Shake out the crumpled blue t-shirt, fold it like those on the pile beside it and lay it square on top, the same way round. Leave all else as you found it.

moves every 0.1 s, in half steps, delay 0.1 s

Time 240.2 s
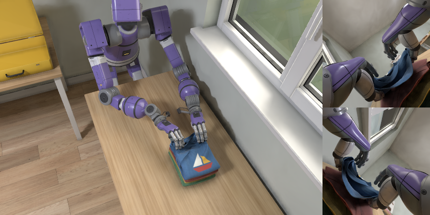C551 R529776418533558425545421459042t515518624i521575625m504575625r487576622e437780501 L556776428522558422507579561042t515482624i521425625m504425625r487424622e541781553

B467498500
B458498500
B460498500
B471499500
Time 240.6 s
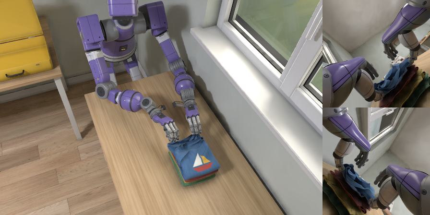C551 R522775432533557425545421459042t515518624i521575625m504575625r487576622e432780512 L549776441522558422507579560042t515482624i521425625m504425625r487424622e536781564

L503506494500500500500
hold
hold
hold
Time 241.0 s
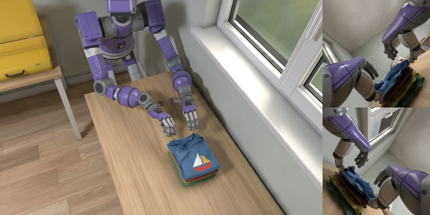C551 R520776436533558425545421459042t515518624i521575625m504575625r487576622e428780518 L547776445522558422507579560042t515482624i521425625m504425625r487424622e532781571

hold
hold
hold
hold
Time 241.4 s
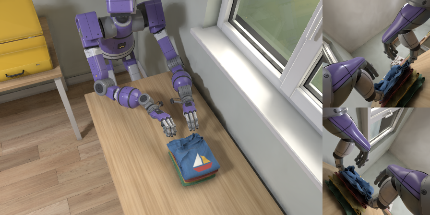C551 R520776436533558425545421459042t515518624i521575625m504575625r487576622e428780518 L547776445522558421507579560042t515482624i521425625m504425625r487424622e532781570

hold
R496488499502498502500 L498488500504498501500
R494474497506498503500 L496474501506498501500
R491464495510498503500 L494464501508496501500
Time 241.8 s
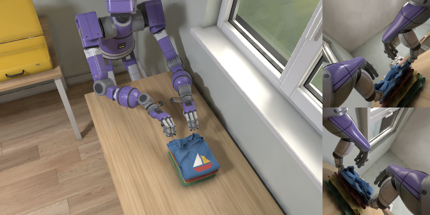C551 R519774435533559426546422458042t515518624i521575625m504575625r487576622e428780517 L547774445522559423506578562042t515482624i521425625m504425625r487424622e532781570

R491460495513496504500 L496462501510496503500
R487456494513494504500 L496456499512496502500
R487450494513494504500 L494452497514494502500
R485446492515494506500 L493448495515494504500
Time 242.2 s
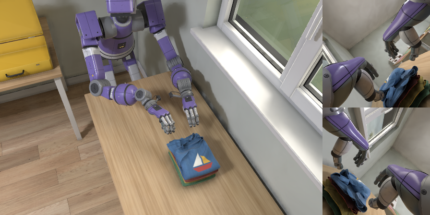C551 R517765434533566433549427453042t515518624i521575625m504575625r487576622e424774510 L546766445524566429503573568042t515482624i521425625m504425625r487424622e532778566

R483442490517496508500 L495442493515494506500
R482444486519496509500 L495442493517496508500
R484440484519496509500e495436460 L495442491519496509500e514446458
R481440478517498510500e499434464 L496442486520496511500e523434459
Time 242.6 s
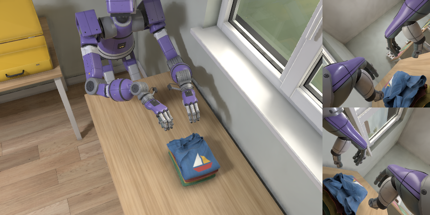C551 R513753432531576443555437445042t515518624i521575625m504575625r487576622e421763502 L544754444523575438497564577042t515482624i521425625m504425625r487424622e532772558

R483446476517498510500e506438471 L500446484517496510500e517432459
R484450474517498510500e511438476 L500448484516496510500e513430462
R487452476517500508500 L498450482516496510500e512428466
R487454476515500508500 L502454482515496508500e512426470
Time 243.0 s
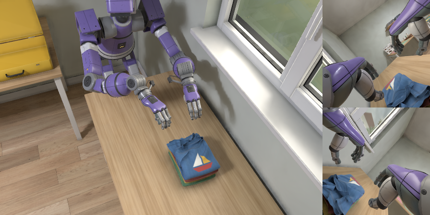C551 R509742428526585454560449439042t515518624i521575625m504575625r487576622e422750495 L544743441518584450490553584042t515482624i521425625m504425625r487424622e536757549

R487462478513498506500 L502460484513498508500e509430475
R489468481511498505500 L502466488511498507500e501442480
R492474485509500505500 L501470490509498505500
R497486492 L499484494
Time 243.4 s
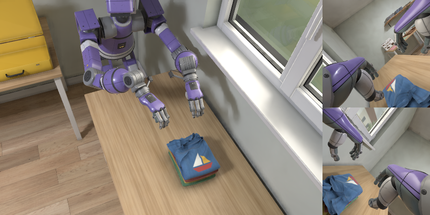C551 R507734423522590463563458435042t515518624i521575625m504575625r487576622e425738492 L544734438515590459485543589042t515482624i521425625m504425625r487424622e537742544

hold
hold
hold
R506512499t500502500i500499500m500499500r500499500 L504512499t500497500i500501500m500501500r500501500
R516524500t500507500i500496500m500498500 L508524497498502498500t500493499i500503500m500502500
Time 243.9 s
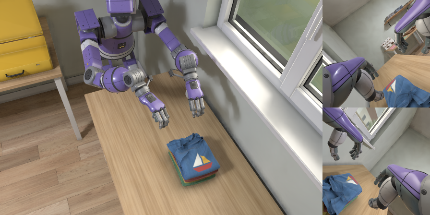C551 R507733423521591464563459434042t515518624i521575625m504575625r487576622e426736492 L544733438514590460485542589042t515482624i521425625m504425625r487424622e536739542

R527534502498500498500t500502500i500499500m500499500 L512532496t500499500i500501500m500501500
R531538504t500499500 L514538496500504500500
R533542504 L516544496500504500500
R535546503498500500500 L516548496498504498500
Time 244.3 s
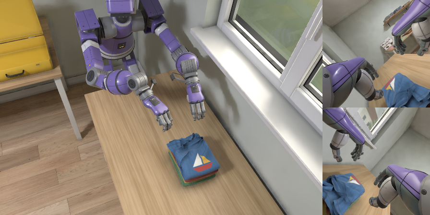C551 R511740423522590463562458434038t515521624i521574625m504574625r487575622e429739493 L546740437514590459487543589038t515479624i521426625m504426625r487425622e537743544

R539552503498500498500 L517552494498506498500
R541552502 L517552494498506498500
R539552503498500498500 L517550494498504498500
R537548505496500499500 L515550494500504498500
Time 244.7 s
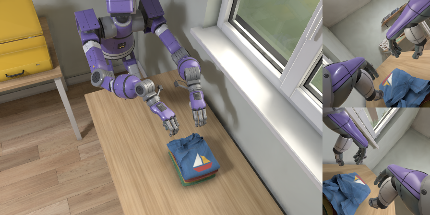C551 R520751424523590462562457435040t515519624i521574625m504574625r487575622e435743496 L549750435513589457491544589039t515480624i521426625m504426625r487425622e538748546

R535544503 L516544496500504498500
R533540504 L514540496498504498500
R527532502498500500500 L512532496
R520528501 L510526497500502498500
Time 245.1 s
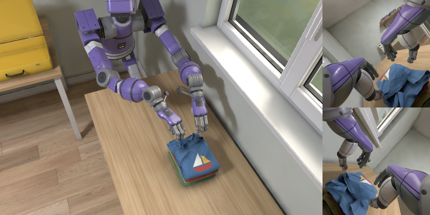C551 R527760424523589461562455436040t515519624i521574625m504574625r487575622e441745500 L553760434513589456494545589039t515480624i521426625m504426625r487425622e538751547

R510516501 L504514499
hold
L500500500
hold
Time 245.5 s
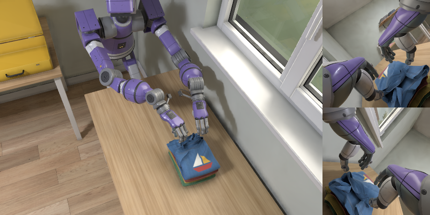C551 R530764424523589460562455436040t515519624i521574625m504574625r487575622e443745501 L554764434514589456495545589039t515480624i521426625m504426625r487425622e538752548

L500502500
R502508498 L502508500
R504516497 L502516498
R504524497 L501524496
R503528494 L503528495
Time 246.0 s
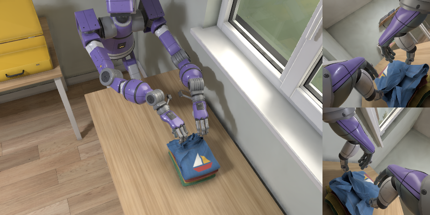C551 R531766424523589460562455436040t515519624i521574625m504574625r487575622e444746501 L554766434513589456495545589039t515480624i521426625m504426625r487425622e537752548

R503532494 L504530497
R505530493e505494503 L502528498
R503526495e502494500 L502524498
R501518496e500494500 L501518496
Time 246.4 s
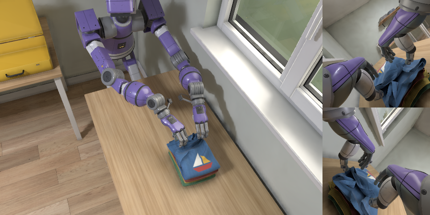C551 R531773423523589460562455436040t515519624i521574625m504574625r487575622e446746502 L555772433514589456495545589039t515480624i521426625m504426625r487425622e536754548

R500512498 L502510498
hold
hold
hold
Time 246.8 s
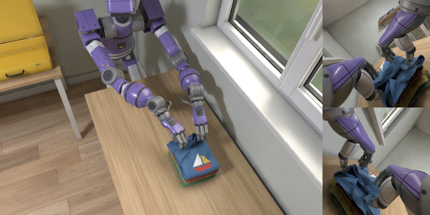C551 R531775422523589460562455436040t515519624i521574625m504574625r487575622e446745502 L555774433514589456495545589039t515480624i521426625m504426625r487425622e536754547

R500500502t500504500i500495500m500495500r500495500 L498502502t500495500i500505500m500505500r500506500
R499502504 L499502504
R499502506t500504500i500495500m500495500r500495500 L499502504i500505500m500505500r500506500
R497502505t500504500i500495500m500495500r500494500 L497502505t500496500i500505500m500505500r500506500
R497500505i500495500m500495500r500494500 L497502505t500496500i500505500m500505500r500506500
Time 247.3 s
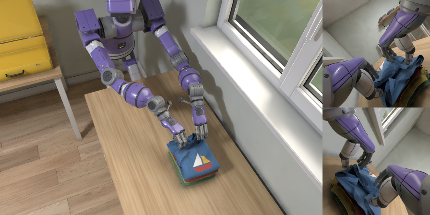C551 R531775423523589460562455436031t515523624i521569625m504569625r487570622e445746502 L555775433514589456495545589030t515476624i521431625m504431625r487431622e536755548

R499502504t500504500i500495500m500495500r500494500 L499500504t500496500i500505500m500505500r500506500
Rt500504500i500495500m500495500r500494500 L501500504t500496500i500505500m500505500r500506500
Rt500504500i500495500m500495500r500494500 Lt500495500i500505500m500505500r500506500
R500500500t500504500i500495500m500495500r500494500 Lt500495500i500505500m500505500r500506500
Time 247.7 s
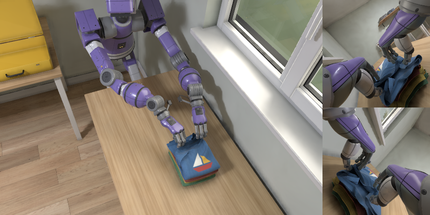C551 R531776424523589460562455436021t515527624i521563625m504563625r487563622e444747502 L554775434514589456495545589019t515471624i521437625m504437625r487439622e536756549

Rt500504500i500495500m500495500r500494500 Lt500495500i500505500m500505500r500506500
Rt500504500i500495500m500495500r500494500 Lt500495500i500505500m500505500r500506500
Rt500504500i500495500m500495500r500494500 Lt500495500i500505500m500505500r500506499
Rt500504500i500494500m500495500r500494500 Lt500495500i500505500m500505500r500506499
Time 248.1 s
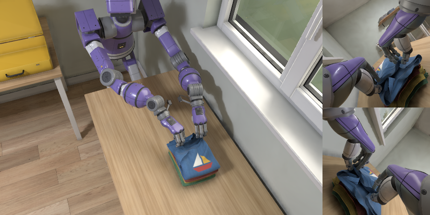C551 R531776424523589460562455436010t515532624i521557626m504557625r487555622e444747502 L555775434514589456495545589007t515465625i521443626m504444626r487446622e537756549

Rt500505500i500494500m500495500r500494499 Lt500495500i500506500m500505500r500505500
Rt499505500i500494499m500495500 Lt500495500i500506499m500506500
Rt499505500i500495499m500494500 Lt500494500i500506499m500506500
Rt500505500r500499500 Lt500492499
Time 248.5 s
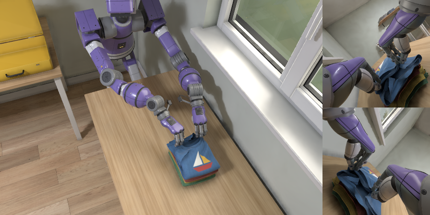C551 R531776424523589460562455436000t515537624i521550626m504550626r487548621e444747502 L555775434514589456495545589000t515461625i521449626m504449626r487453622e537756549

Rt500506500 Lt500491499
Rt500507499 Lt501489496i499504498m500505497
Rt500508499 Lt502481494i499508497m500507496
Rt501506498i499496499m500498499 Lt503476491i498511495m501508495
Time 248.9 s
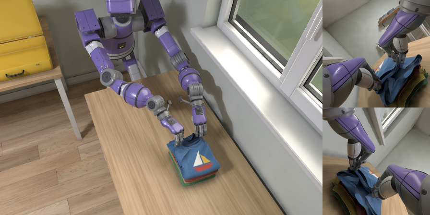C551 R531776424523589460562455436000t514539626i521549625m504547626r487547621e444747502 L555775434514589456495545589000t514460626i521452625m504450627r487453622e537756549

Rt502512495i499493497m500496497
Rt502519492i498489495m501495496
Rt502520492i498488495m501495497
hold
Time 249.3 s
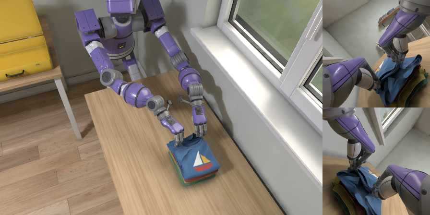C551 R531776424523589460562455436000t514542624i521549625m504547625r487547621e444747502 L555775434514589456495545589000t513459626i519451625m504450627r487453622e537756549

hold
Rm501494497
hold
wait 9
R496490503500498500500t503518493m500495497 L498490502498500500500t503478492
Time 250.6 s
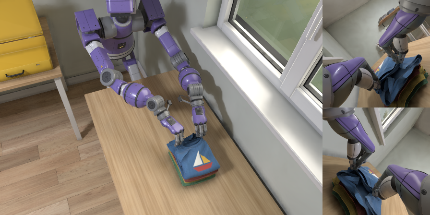C551 R531776424523589460562455436000t513542624i519549625m505547626r487547621e444747502 L555775434514589456495545589000t513459626i519451625m504450627r487453622e537756549

R492482503t503508496i501495498m499503499r499507501 L496480503t503488496i501505498m500500498r499493501
R490480501t502490500i502513501m499514501r499517502 L497478505498498500500t502508499i502487501m500490498r498479502
R488480502500498500500t502478501i501523501m499525501r499525501 L497478505t502519499i501477501m500478500r500474500
R484482500t501476501m500524501r500521499 L496484503498498498500t502525499i501474500m500475500r501482499
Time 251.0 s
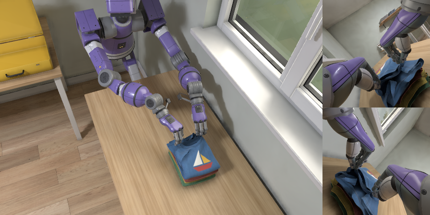C551 R529772424523589460563455436002t515538624i520555626m503556626r486559623e441747501 L554771435514588454494547588001t514461625i520446625m504444625r486440623e537756550

R482486498498498502500i500516499m501516499r501512499 L494488501498498498500t500518499i501481499m500482499r502492498
R475488497498498502500r501506499 L490494501494494501500i501492500m500493499r501494499
R471488496498496500500 L486494500490490499500i500499500
R461488493496494501500 L480496499488488500500i500501500m500501500r500497500
